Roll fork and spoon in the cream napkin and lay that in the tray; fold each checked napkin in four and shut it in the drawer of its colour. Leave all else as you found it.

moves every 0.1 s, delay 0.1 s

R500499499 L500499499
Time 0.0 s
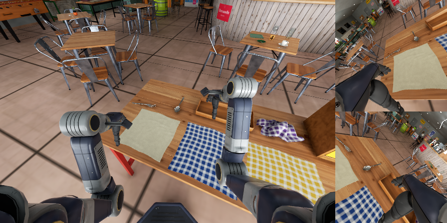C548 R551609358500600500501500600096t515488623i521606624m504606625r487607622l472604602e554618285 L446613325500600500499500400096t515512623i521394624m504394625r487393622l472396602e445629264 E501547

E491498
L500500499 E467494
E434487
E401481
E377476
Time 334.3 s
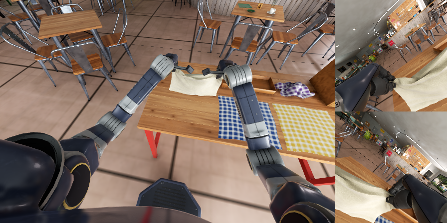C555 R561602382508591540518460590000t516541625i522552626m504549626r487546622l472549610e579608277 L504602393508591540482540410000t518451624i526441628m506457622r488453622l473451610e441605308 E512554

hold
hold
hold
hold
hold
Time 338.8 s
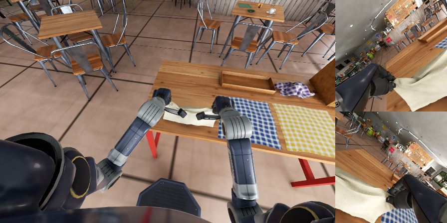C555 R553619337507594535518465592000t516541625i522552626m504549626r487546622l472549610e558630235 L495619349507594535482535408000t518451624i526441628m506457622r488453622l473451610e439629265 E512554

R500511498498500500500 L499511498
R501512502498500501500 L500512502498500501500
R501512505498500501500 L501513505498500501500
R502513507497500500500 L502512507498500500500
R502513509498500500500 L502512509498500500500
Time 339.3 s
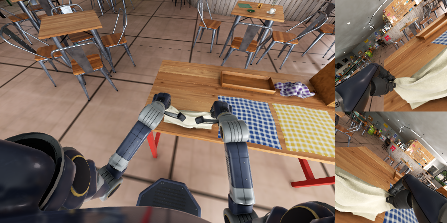C555 R553626338506595531518468593000t516541625i522552626m504549626r487546622l472549610e557630234 L495626349506595531481532407000t518451624i526441628m506457622r488453622l473451610e440629263 E512554

R502513510498500501500 L502512510498500500500
R502513511498500501500 L502512511498500501500
R502513512498500500500 L502513511498500501500
R503514513498500500500e511498510 L503513513498500500500
R504513514e512497511 L503513515
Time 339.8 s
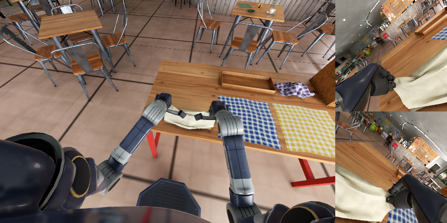C555 R554634344505596527519473594000t516541625i522552626m504549626r487546622l472549610e562629239 L496634355505596527481527406000t518451624i526441628m506457622r488453622l473451610e439628269 E512554

R504513515499500501500 L503513516499500500500e495495516
R502513516499500501500 L503514515498500500500
R502513516499500500500 L504514516
R502514515499500500500 L504514516499500500500
R503515514499500500500 L503514515499500500500
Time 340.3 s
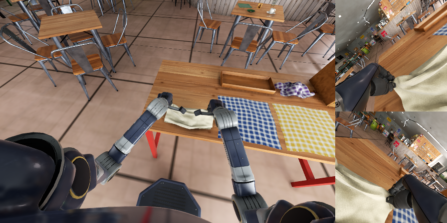C555 R556641353505597524519475595000t516541625i522552626m504549626r487546622l472549610e567627245 L498642365505597524481524405000t518451624i526441628m506457622r488453622l473451610e437625276 E512554

R504515515499500500500 L503515514499500500500
R504516515499500500500 L503516515499500500500
R503517515499500501500 L503517515499500500500
R503516515499500501500 L502516514499500500500
R503514513 L503514513
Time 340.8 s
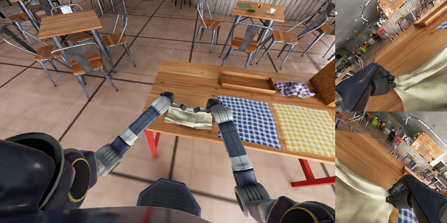C555 R557651362504598521519478596000t516541625i522552626m504549626r487546622l472549610e570625252 L500651373504598521481521404000t518451624i526441628m506457622r488453622l473451610e438623283 E512554

R502511510 L502511511500500500500
R501508507500500500500 L501508507
R500504503 L500504503500500500500
R500501500
hold
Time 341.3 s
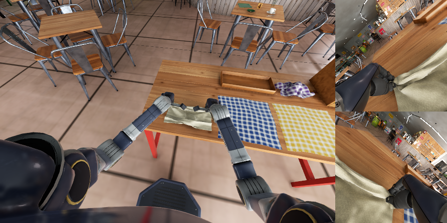C555 R558656366504598521519479596000t516541625i522552626m504549626r487546622l472549610e571624255 L501656378504598520480521404000t518451624i526441628m506457622r488453622l473451610e438622286 E512554

hold
hold
hold
R499500500
hold
hold
R500499499
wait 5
Rt503531485i497482492m501493495r500502500l500502500 Lt501476487i493525490m499501499r500498500l499498500
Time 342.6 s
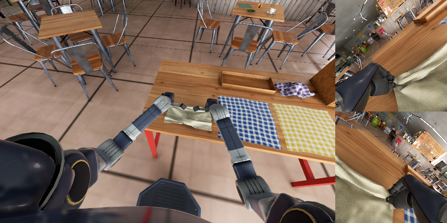C555 R558656366504598521519479596000t516541625i522552626m504549626r487546622l472549610e571624255 L501656377504598520480521404000t518451624i526441628m506457622r488453622l473451610e438622286 E512554

R500499499t501514494i498495498m500501498r500508500l499506500 Lt499493496i495513495m499493502r500493500l500495500
Rt500497498i499507500m500509499r500512500l500511500 Lt497511500i496500498m499485503r500492500l499488501
Rt500492499i500507499m500510500r500508499l500509500 Lt498515501i497498498m499484504r500489500l500490500
Rt499490500i500506498m500509500r500507500l500507500 Lt497518502i496500497m498481505l500493500
Rm500504501l501504500 Lt498512501i497499498m499489502l500496499
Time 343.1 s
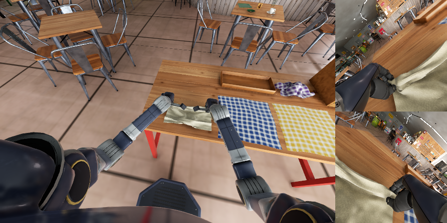C555 R558656366504598521519479596008t515536624i521560625m504559625r487557621l472560609e571624255 L501656377504598520481521404008t515464624i522440626m504442625r488441621l472440610e438622286 E512554

Rt500497501i500501500 Lt499503500i499500499m500497500
Rt500498500i500502500m500502500r500504500l501504500 Lt500501500i500498501m500499500r500497500l500497500
Rt500495500i500504500m500505500r500506500l500506500 Lt500503500i501495501m500497500r500494500l500494500
L500499499m500496500
hold
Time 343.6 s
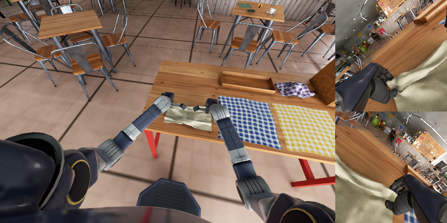C555 R558656366504598521519479596020t515529624i521564625m504565625r487565622l472567610e571624255 L501656377504598520481521404020t515470624i521436626m504436625r488435621l472433609e438622286 E512554

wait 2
Rt500499500i500502500m500502500r500502500l500502500 Lt501501500i500499500m500499500r500499500l500499500
Rt500494500i500506500m500506500r500506500l500506500 Lt501506500i500494500m500494500r500494500l500494500
L500499499
R499498499 Lt500505500m500496500l500496500
hold
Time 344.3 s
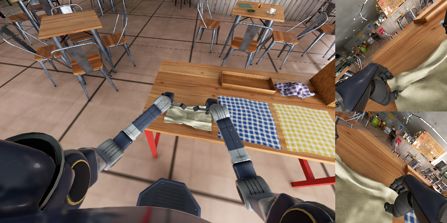C555 R558656366504598521519479596032t514523624i521570625m504571626r487571622l472573610e571624255 L501656377504598520481521404032t515476624i521430626m504429625r488429622l472427609e438622286 E512554

R500499499
Rt501499500i500502500m500501500r500502500l500502500 Lt500501500i500499500m500499500r500499500l500499500
Rt501495500i500506500m500505500r500506500l500506500 Lt500506500i500494500m500494500r500494500l500494500
R500499499m500505500
Lr500496500
Rt500498500 L500498499
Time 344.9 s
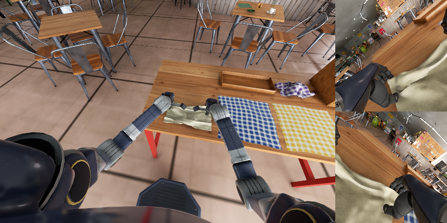C555 R558656366504598521519479596043t515518624i521576625m504576626r487577622l472579610e571624255 L501656377504598520481521404044t515482624i521424626m504424625r488423622l472421609e438622286 E512554

hold
Rt500498500i500501500m500501499r500501500l500501500 Lt500501500i500499500m500499500r500499500l500499500
R500497499t500498500i500502500m500502499r500502500l500502500 L499498499t500502500i500498500m500498500r500498500l500498500
R501494498i500501500m500502500r500501500 L498495499t500501500i500499500m500499500r500499500l500499500
R503490497501499500500t500497500i500503500m500503500r500503500l500503500 L497491499501501500500t500503500i500497500m500497500r500497500l500497500
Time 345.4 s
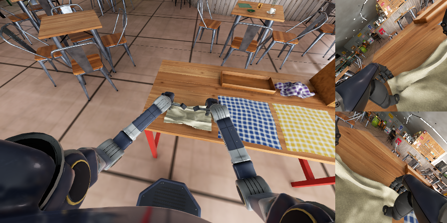C555 R558655366504598521519479596047t515516624i521578625m504578625r487579622l472581610e571624255 L501655377504598520480521404047t515484624i521422626m504422625r487421622l472419609e438622286 E512554

R503487497501498500500t500498500i500502500r500502500l500501500 L495487499501502500500t500502500i500499500m500499500r500499500l500499500
R503485496501497500500t500496500i500504500m500504500r500504500l500503500 L495484498501503500500t500504500i500496500m500496500r500496500l500496500
R504483495501497500500t500498500i500501500m500501500r500501500l500501500 L495483497501503500500t500501500i500499500m500499500r500499500l500499500e492498501
R503484494501497499500t500496500i500504500m500504500r500504500l500504500 L495484496501503500500t500504500i500496500m500496500r500496500l500496500
R502485494502497499500 L495485496502503499500r500497500
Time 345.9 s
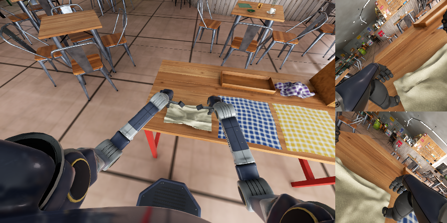C555 R560647365503597523515477596054t515512624i521581625m504581625r487582622l472584610e572624253 L498648377505597522476523405053t515487624i521419626m504419625r487418622l472416609e435621285 E512554

R501487491502497500500 L495486493502503499500t500503500
R499488487502497500500 L495487488501503500500
R498488481502497500500 L495489482501504500500
R496488477501496500500e495506482 L494489477502504499500
R496490477501496500500e494505483 L494490477502503499500
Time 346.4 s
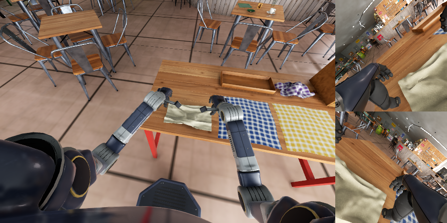C555 R560641358502596526509473596059t515510624i522584625m504584625r487585622l472587610e570626246 L496641371508597525471526408059t515490624i521416626m504416625r487416622l472413609e434624277 E512554

R497492481501498500500 L495492481501502500500
R498495488501499500500 L497495488
L499498495500501500500
hold
hold
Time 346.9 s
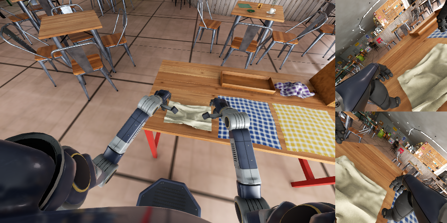C555 R559638351502596528506472596059t515510624i522584625m504584625r487585622l472587610e567628241 L494638364509596526468528409059t515490624i521416626m504416625r487416622l472413609e434626272 E512554

R499503491499499500500t500499500l501501500 L498504491t500501500i500499500m500499500r500499500l500499500
R497508482t500496500i499503500m500503500r500503500l501503499 L497508482499501500500t500504500i500496500m500496500r500496500l500497499
R497510475499498500500 L496511475499502501500r500496500l500498500
R497511471499497500500i500503500m500503500r500503500l500502499 L495512472498502501500t500504500i500497500m500497500l500497499
R498514470499498500500t500497500i500503500m500503500r500503500l500501500 L496514470498503501500t500504500i500497500m500497500r500497500l500497499
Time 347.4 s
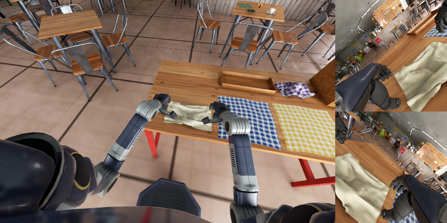C555 R558641344501596527503473596065t515507624i521587625m504587625r487587622l473589609e556630232 L493642356509597525466526410066t515494624i521413626m504413625r487412622l472410609e440629258 E512554

R497516470498498500500t500497500i500503500m500503500r500503500l500501500 L496515470498503501500t500504500i500496500m500496500r500496500l500497499
R497516471498497500500t500497500i500503500m500503500r500503500l500502500 L497515472498502501500t500504500i500496500m500496500r500496500
R498515475t500497500i500503500m500503500r500503500l500503499 L497515475t500504500i500496500m500496500r500496500l499495498
R498514481499499500500t500497500l500503499 L497514481499501501500m500497500r500497500l500496499e527492469
R498514487 L498514487
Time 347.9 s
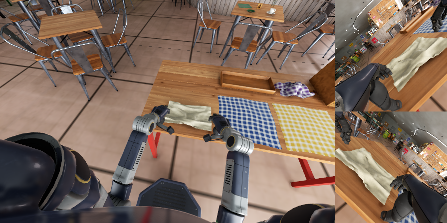C555 R557650329499597525500475597073t515503624i521591625m504591625r487592622l473593608e536627220 L492650342509597521462523410077t515499624i521407626m504407625r487407622l472407608e457627236 E512554

R499514494499499500500 L499514493499501500500
R500514498 L500514497
R500514500 L500514499
R499514499 L500514499
R499512499 L500513499
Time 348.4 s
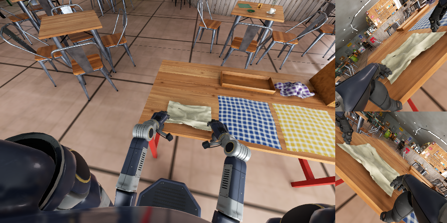C555 R557658327499597523499477597075t515501624i521592625m504592625r487592622l473594608e533626218 L491658340509598520461522410079t515500624i521407626m504406625r487406622l472404607e459626232 E512554

R499511499 L500511499
R500508499 L499508499
R500505500 L499505500
R500504499m500501501 L500504499
Rt500504500i500496500m500496501r500497500l500497501 L500504499500500500500t500496500i500503500m500505500r500504500l500504502
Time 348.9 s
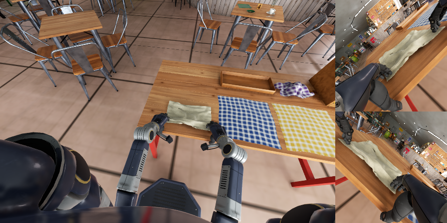C555 R557662328499597524499476597076t515501624i521592625m504592624r487592622l473594608e533626218 L491662340509597521461523411080t515500624i521406626m504405625r487406622l472404607e460626232 E512554

R500504499500500500500t500506501m500497501r500493500l500494502 L500504498501500500500i499501500m500502500r500505500l500505502
R499505497502500500500t500504500i500496500m500496501r500497500l500498501 L500504496502500499500t501491501i499504501m500503501r500505500
R497505494505500500500t500504500i500495500m500495501r500495500l500496501 L501504494504500498500t500495500i500504500m500506501r500505500l500505501
R497505492506500500500 L500503492505500497500t500496500i500504500m500506501r500504500
R498504493t500503500m500495500 L499503493503500498500
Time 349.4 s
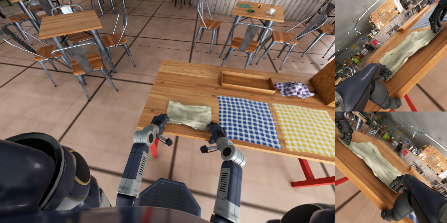C555 R556662326500595531499469595068t515507625i521588625m504592625r487586622l473588609e528624214 L492662339512595528462530412070t515493625i521409626m504406625r487412622l473411609e462623225 E512554

Rm500495500e502500496 Li500504500m500505500
Rt500504500i500496500m500499500r500498500l500498500e508502497 Li500504500
R499503499501500501500t500501500i500497500m500498500l500500499 L500502498500500500500t500497500i500504500m500511500r500505500l500504500
R498503495504500501500t500504500i500494500m500490500r500496500l500497499 L500503494504500498500i500504500
R496503492508500500500i500496500m500498500r500498500 L500504491508501496500t500496500i500511500m500512500r500505500l500506500e485496485
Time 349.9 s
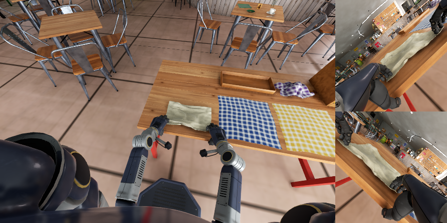C555 R556663325500593536499464593062t515510625i521586625m504590625r487583622l473585609e529623211 L491662338513594532463534414064t515491625i521413625m504411626r487416622l473415609e461622222 E512554

R496503491511499500500t500511499i500493500m500497500l500498500 L500504489510501495500t500496500m500498500r500505500l500505500e477496485
R496503491511499500500t500501500i500498500m500498500r500498500l500497500e512495478 L499503490510500495500t500490500i500509500r500505500l500506500e473496487
R498502493510500500500t500503500i500495500m500490500r500495500l500493500e519496478 L499503492509500496500t500498500i500501500m500502500r500503500l500502500e470497492
R499501494510500500500t500503500i500495500m500488500e519496482 L499503493508500497500t500493499i500503499m501507499r500502500l500501500
R499501494509500500500t500509500i500490500m500488500r500490500l500494500 L498503493508500497500t501490498i500506499m501510499r500502500l500501500
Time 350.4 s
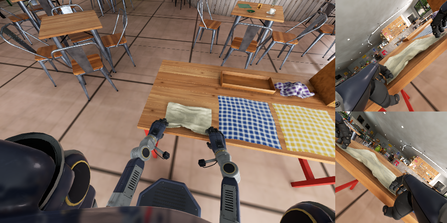C555 R554663322499585553498447585049t515516624i521580625m504581625r487578622l473578609e535620200 L492663334521585548466553422051t515483625i521421626m504414626r487423622l473422609e446621217 E512554

R498502494508500500500t500501500i500499500m500499500r500496500l500498500 L498502494508500496500t501482497i500511499m500509499r500503500l500503500
R499502495508501500500t500506499i500497500m500498499r500496500l500497500e500497495 L499501496507500496500t500499500i500504500m500504500r500505500l500505500
Rt500503500i500496500m500495500r500497500l500496500e501499497 L500500498504500498500t499501501i500504500m500509500r500505500l500505500
Ri500496500m500495500 Li500504501m500504501r500505500l500504500
Ri500496500m500495500 Li500504500m500504500l500503500
